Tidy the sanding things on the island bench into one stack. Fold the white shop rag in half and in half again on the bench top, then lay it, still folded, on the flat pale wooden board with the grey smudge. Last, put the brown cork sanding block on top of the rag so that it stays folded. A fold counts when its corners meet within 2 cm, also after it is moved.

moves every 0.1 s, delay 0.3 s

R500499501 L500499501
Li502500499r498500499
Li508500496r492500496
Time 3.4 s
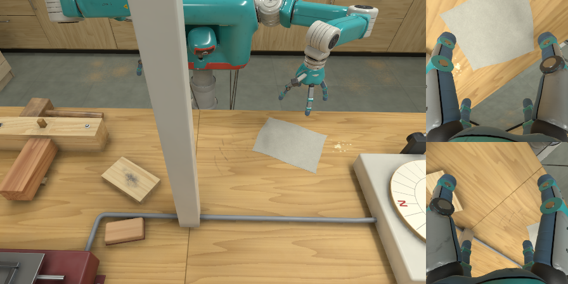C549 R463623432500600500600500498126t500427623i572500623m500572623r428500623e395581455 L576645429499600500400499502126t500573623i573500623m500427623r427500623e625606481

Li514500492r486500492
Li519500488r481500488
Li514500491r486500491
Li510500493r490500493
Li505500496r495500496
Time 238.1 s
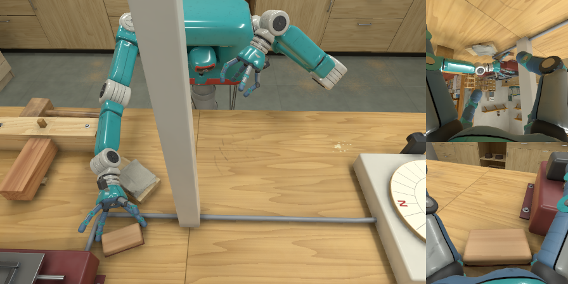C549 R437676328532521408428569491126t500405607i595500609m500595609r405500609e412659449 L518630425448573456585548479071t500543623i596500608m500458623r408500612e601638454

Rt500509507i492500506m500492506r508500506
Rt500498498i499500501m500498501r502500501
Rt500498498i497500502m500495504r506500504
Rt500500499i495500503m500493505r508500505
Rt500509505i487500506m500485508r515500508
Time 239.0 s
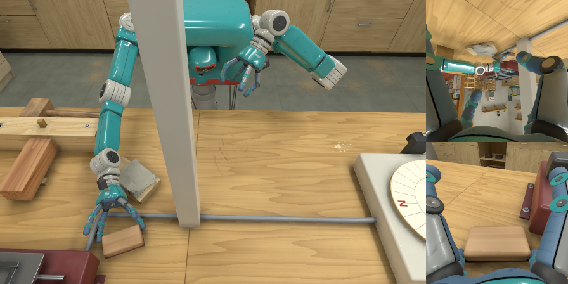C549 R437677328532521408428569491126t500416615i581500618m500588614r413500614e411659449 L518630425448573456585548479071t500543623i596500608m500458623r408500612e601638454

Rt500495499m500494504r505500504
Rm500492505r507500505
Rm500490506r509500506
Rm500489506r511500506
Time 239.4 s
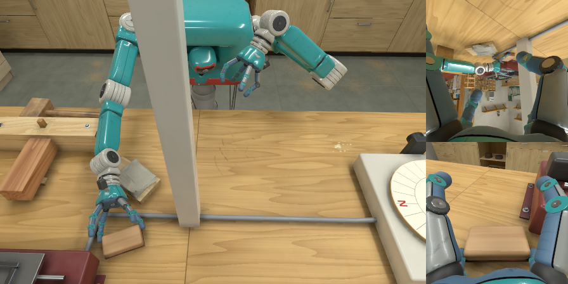C549 R437677328532521408428569491126t500422619i572500622m500587614r413500614e411659449 L518630425448573456585548479071t500543623i596500608m500458623r408500612e601638454

Rt500506503i495500503m500496502r506500503
Rt500508504m500498501r504500502
Rt500509504i495500503
Rt500501501i495500503m500499500r503500502
Rt500499500i495500502m500499500r503500501
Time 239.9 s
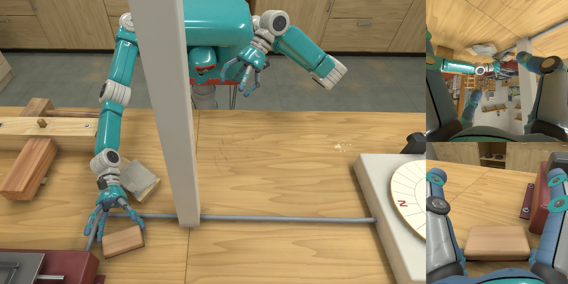C549 R437676328532521408428569491126t500419618i581500618m500587614r413500615e411659449 L518630425448573456585548479071t500543623i596500608m500458623r408500612e601638454

Rt500497498m500499500
Rt500500499i495500502m500494504r508500504
Rt500506502i486500504m500486508r516500508
Rt500513505i476500505m500477511r525500511
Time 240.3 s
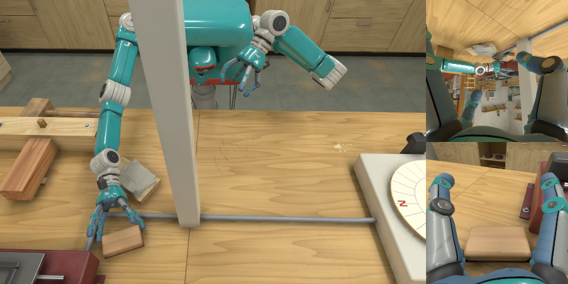C549 R437676328532521408428569491126t500425622i574500622m500590612r413500614e411659449 L518630425448573456585548479071t500543623i596500608m500458623r408500612e601638454

Rt500514504i477500504m500475511r526500510
Ri484500502
Rt500505501i491500501r524500509
Rr524500509
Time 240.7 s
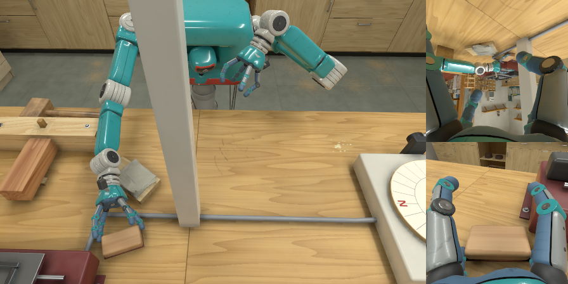C549 R437677328532521408428569491126t500433624i556500627m500588613r417500616e411659449 L518630425448573456585548479071t500543623i596500608m500458623r408500612e601638454

Ri498500500
hold
hold
hold
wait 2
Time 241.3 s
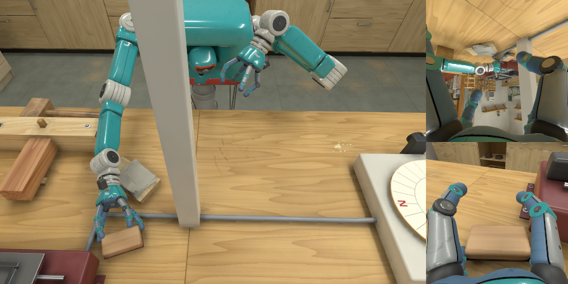C549 R437677328532521408428569491126t500441626i544500629m500588613r418500616e411659449 L518630425448573456585548479071t500543623i596500608m500458623r408500612e601638454

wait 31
R500497501
R500495501
R500493501
R500492501
R500490501
R500488502
R500487502
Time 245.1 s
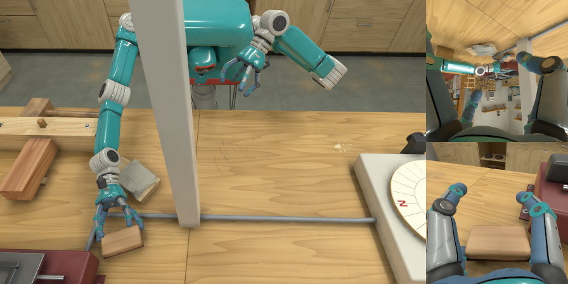C549 R437675327532521408428569491126t500441626i543500628m500588613r418500616e411658449 L518630425448573456585548479071t500543623i596500608m500458623r408500612e601638454

R500488501
R500488501
hold
hold
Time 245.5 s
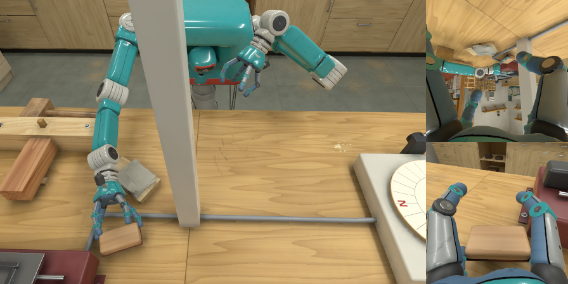C549 R437672328532521408428569491126t500441626i543500628m500588613r418500616e409658449 L518630425448573456585548479071t500543623i596500608m500458623r408500612e601638454

hold
hold
R500496501 L500497501
R500490501e504494501 L500491501e502491502
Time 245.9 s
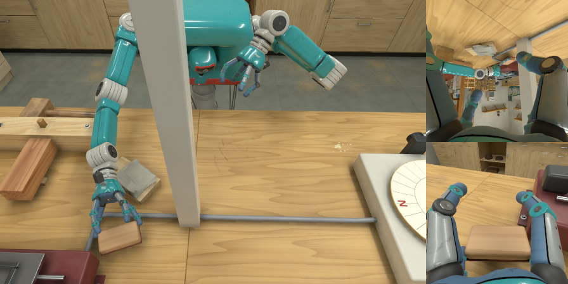C549 R437669328532521408429569490126t500441626i543500628m500588613r418500616e408658449 L518630425448573456585548479071t500543623i596500608m500458623r408500612e601638454

R500482501e509487501 L500484502e504481504
R501475502e510481502 L500477502e504474504
R501472502e509479501 L500473502e502472503
R500473501e507478501 L500473501e501473502
R500477501e506478501 L500477501e501477503
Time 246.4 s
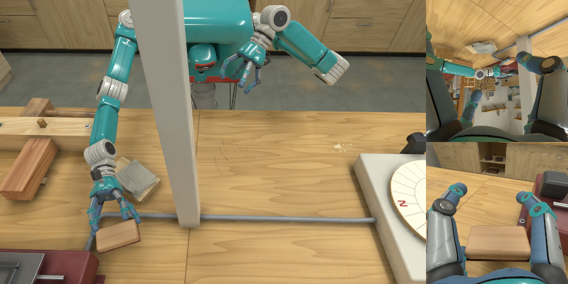C549 R437664328532521408429569490126t500441626i543500628m500588613r418500616e410655449 L518626425448573456585548479071t500543623i596500608m500458623r408500612e602634454

R500479501e506478501 L500479501e502479503
R501479501e506478501 L500480501e502480503
R500479501e505478500 L500479501e502479503
R500480501e505478501 L500480501e502479503
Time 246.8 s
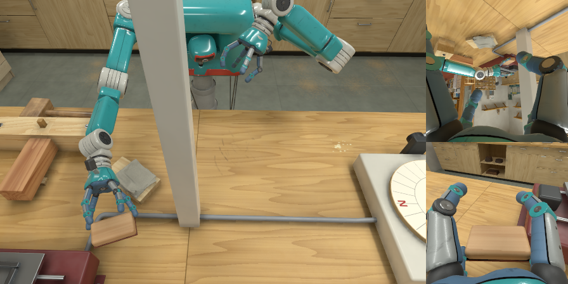C549 R437655328532521408428569491126t500441626i543500628m500588613r418500616e413646449 L518616425448573456585548479071t500543623i596500608m500458623r408500612e603622456

R500479501e505478500 L500479501e502479502
R500481501e505478500 L500481501e502480502
R500486501e506478500 L500486501e503483503
Re505486500 Le503491503
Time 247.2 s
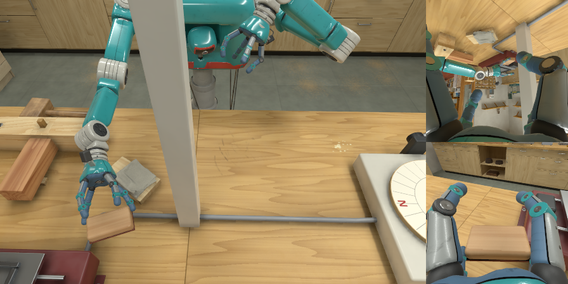C549 R437646328532521408429569490126t500441626i543500628m500588613r418500616e415636449 L518607425448573456585548479071t500543623i596500608m500458623r408500612e603613457

hold
hold
L500497501
hold
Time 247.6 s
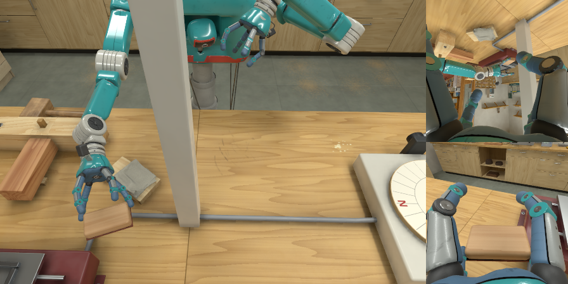C549 R437642328532521408428569491126t500441626i543500628m500588613r418500616e418627449 L518603425448573456585548479071t500543623i596500608m500458623r408500612e604606458

hold
L500498501
hold
hold
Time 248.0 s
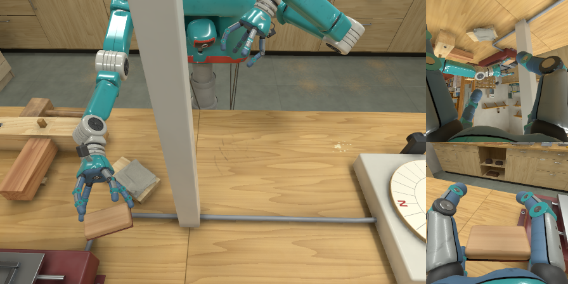C549 R437642328532521408428569491126t500441626i543500628m500588613r418500616e418628449 L518603425448573456585548479071t500543623i596500608m500458623r408500612e605606458

hold
Re494499500
hold
Re494498500
R499498505500501500500
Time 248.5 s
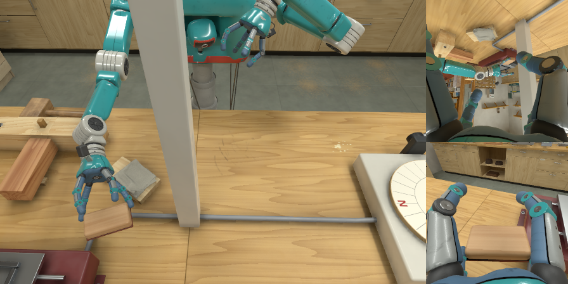C549 R437642327532521408428569491126t500441626i543500628m500588613r418500616e418628449 L518603425448573456585548479071t500543623i596500608m500458623r408500612e604606458

R500499511500503500500e482522509
R502503517500504500500e482532513
R503503523500505500500
R502503527500507499500
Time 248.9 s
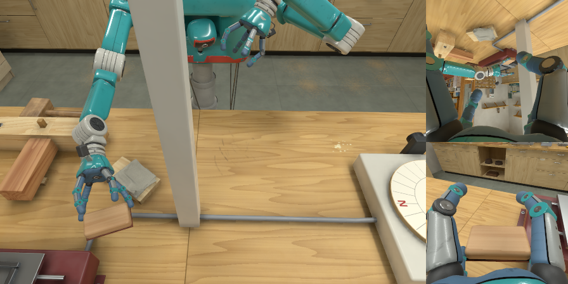C549 R437641328532521407428569491126t500441626i543500628m500588613r418500616e414628450 L519603425448573456585548479071t500543623i596500608m500458623r408500612e604606458

R501502533499509499500
R501504540499511500500
R501505544499513500500
R501505545499513500500
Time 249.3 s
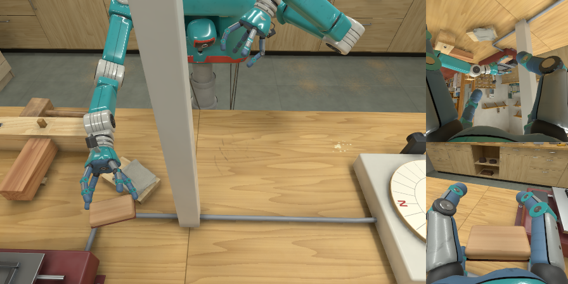C549 R438643335526521406428569496126t500441626i543500628m500588613r418500616e410644457 L518603425448573456585548479071t500543623i596500608m500458623r408500612e604606458

R501507545500512500500e524533536
R501510544500512500500e523528537
R502513542499510500500e523525538
R502516540499508501500e521522538
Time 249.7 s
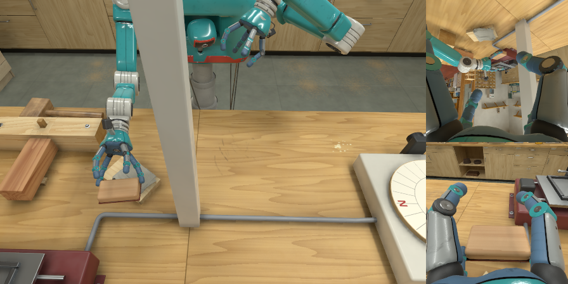C549 R438647354508521402429570509126t500441626i543500628m500588613r418500616e419663472 L518603425448573456585548479071t500543623i596500608m500458623r408500612e604606458

R501518533500506501500e516517534
R501518525500504500500e508512527
R501516516500503500500e501508519
R501513509
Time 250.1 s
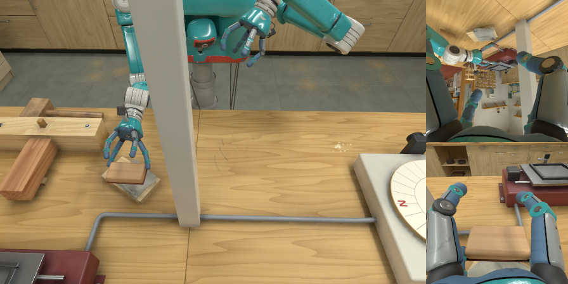C549 R438653372493521402431569520126t500441626i543500628m500588613r418500616e428674488 L519603425448573456585548479071t500543623i596500608m500458623r408500612e604606458

R501508504500500500500
hold
hold
hold
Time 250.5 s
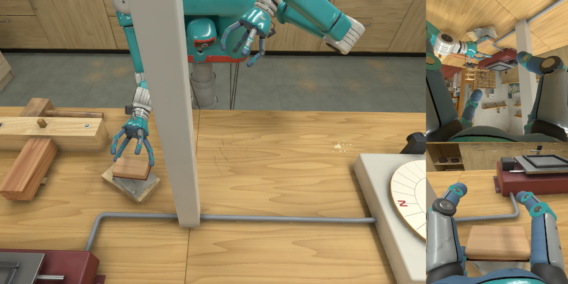C549 R438660380488521403432569523126t500441626i543500628m500588613r418500616e430678497 L518603425448573456585548479071t500543623i596500608m500458623r408500612e605606458

R500499500
R500501500
R500503501
R500504501
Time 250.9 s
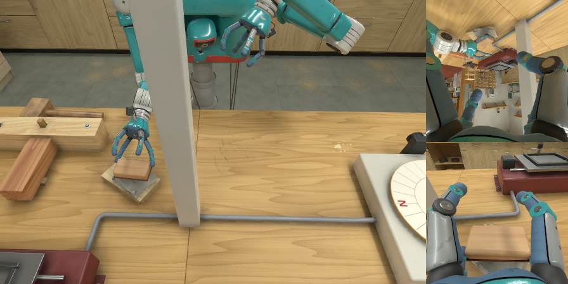C549 R438661380489521403432569523126t500441626i543500628m500588613r418500616e430678497 L518603425448573456585548479071t500543623i596500608m500458623r408500612e605606458

R500504501
R500504501
R499504501
R499504500
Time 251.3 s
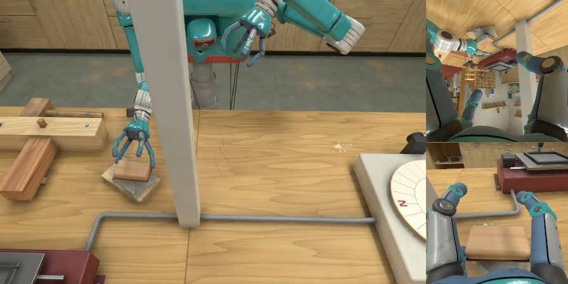C549 R438663380489521403432569523126t500441626i543500628m500588613r418500616e430679498 L518603425448573456585548479071t500543623i596500608m500458623r408500612e605606458

R500504500
R500504501
R500504501
R500504501
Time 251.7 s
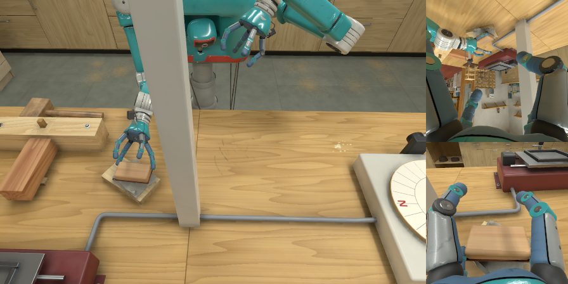C549 R438666380489521403432569523126t500441626i543500628m500588613r418500616e430679499 L518603425448573456585548479071t500543623i596500608m500458623r408500612e605606458

R500504501
R500504501
R500504501
R500504500
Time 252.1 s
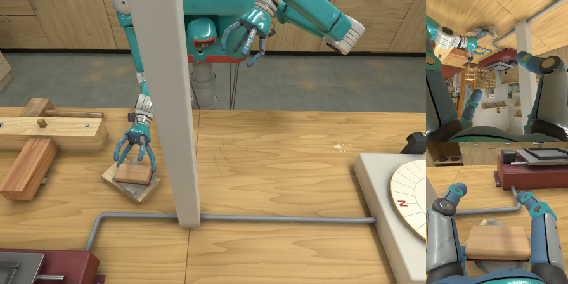C549 R438668380489521403432569523126t500441626i543500628m500588613r418500616e431679499 L518603425448573456585548479071t500543623i596500608m500458623r408500612e605606458

R500504500
R500498501
hold
hold
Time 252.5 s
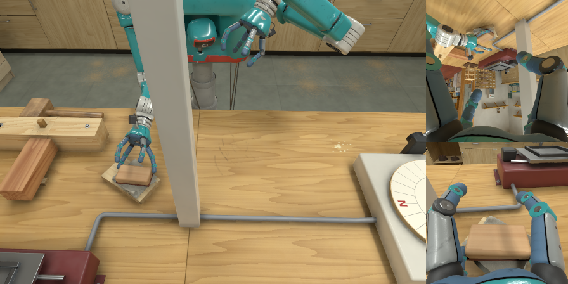C549 R438670380489521403431569523126t500441626i543500628m500587613r418500616e431679500 L518603425448573456585548479071t500543623i596500608m500458623r408500612e605606458

hold
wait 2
Rt500499500i501500500m500477510r523500509
Rt500490497i515500498m500485508r514500506
Rt500476490i536500490m500497502r499500500
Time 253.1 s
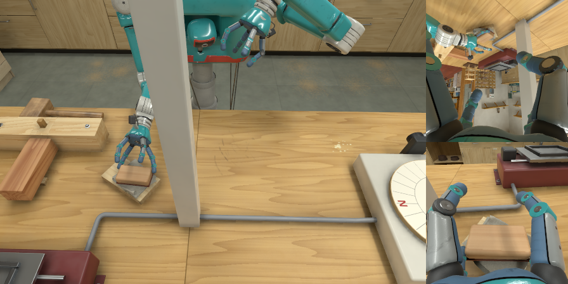C549 R438670380489521403432569523126t500441626i543500628m500588613r418500616e431679500 L518603425448573456585548479071t500543623i596500608m500458623r408500612e605606458

Rt500471485i545500483m500504498r491500495
Rt500478487i535500483m500504497r491500494
Rm500504498r493500495
Rr497500497
Ri503500498m500501499r499500499
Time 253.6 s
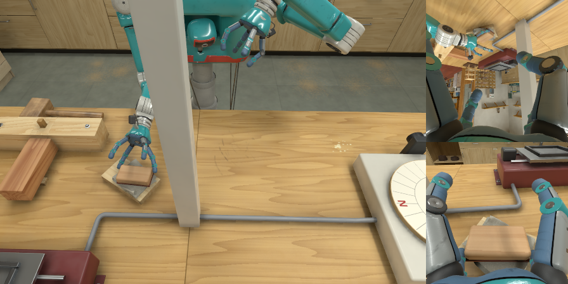C549 R438670380489521403432569523126t500424620i566500625m500589612r414500615e431679500 L518603425448573456585548479071t500543623i596500608m500458623r408500612e605606458

R500498500t500494496i507500495m500505496r494500496
R500497500
R500495501r496500497
R500493502
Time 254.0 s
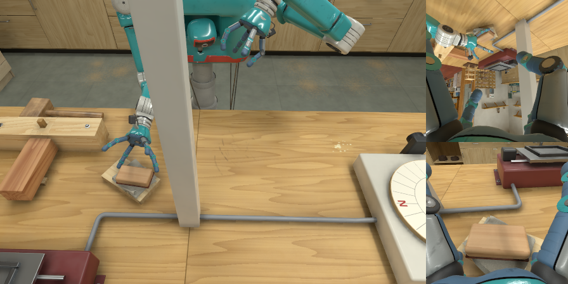C549 R438670380489521403432569523126t500408610i592500610m500593610r408500610e431679500 L518603425448573456585548479071t500543623i596500608m500458623r408500612e605606458

R500490503
R500486504
R501480505
R501472506e498498494
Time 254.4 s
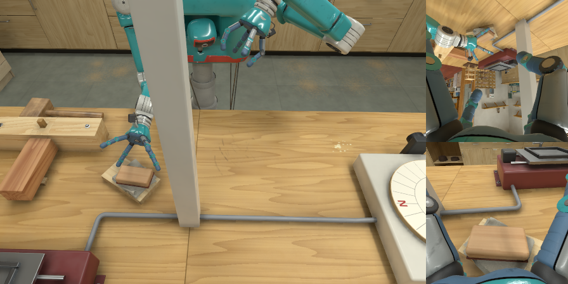C549 R438668380489521403432569523126t500402606i597500607m500597607r402500607e431679500 L518603425448573456585548479071t500543623i596500608m500458623r408500612e605606458

R501466507e495497491
R500460508e493496487
R501457508e497494485
R501459507e501493484
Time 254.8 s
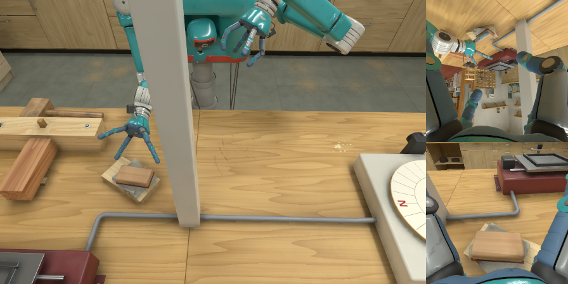C549 R438659382489521403432569523126t500402606i597500607m500598607r402500606e431679498 L518603425448573456585548479071t500543623i596500608m500458623r408500612e605606458

R501464507e503492486
R500474505
R500482503
R500491502
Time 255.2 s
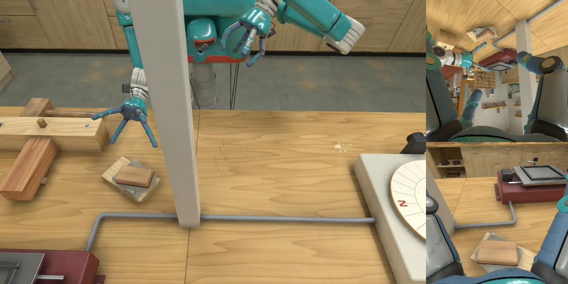C549 R439642385489521403432569523126t500402606i597500607m500598607r402500606e430676492 L518603425448573456585548479071t500543623i596500608m500458623r408500612e605606458

hold
hold
hold
hold
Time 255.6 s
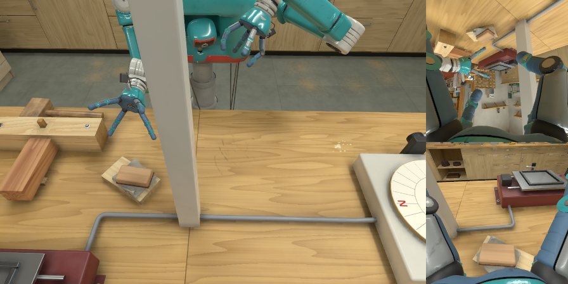C549 R439636386489521403432569523126t500402606i597500607m500598607r402500606e431674489 L518603425448573456585548479071t500543623i596500608m500458623r408500612e605606458

hold
hold
hold
hold
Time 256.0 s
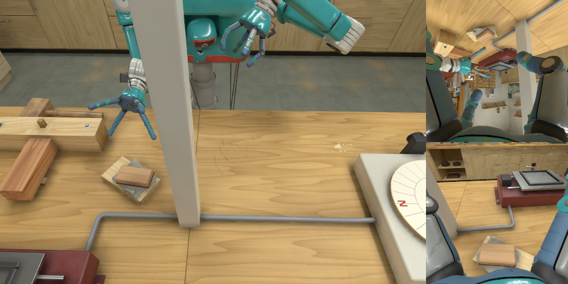C549 R439636386489521403432569523126t500402606i597500607m500598607r402500606e431674489 L518603425448573456585548479071t500543623i596500608m500458623r408500612e605606458

hold
hold
hold
hold
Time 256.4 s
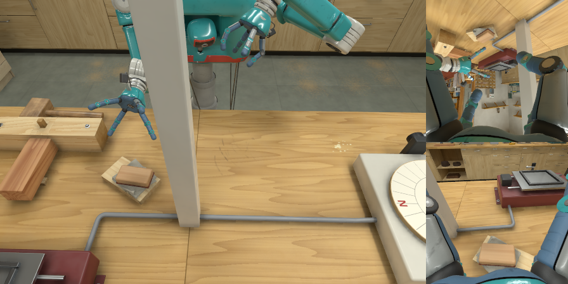C549 R439636386489521403432569523126t500402606i597500607m500598607r402500606e431674489 L518603425448573456585548479071t500543623i596500608m500458623r408500612e605606458

done
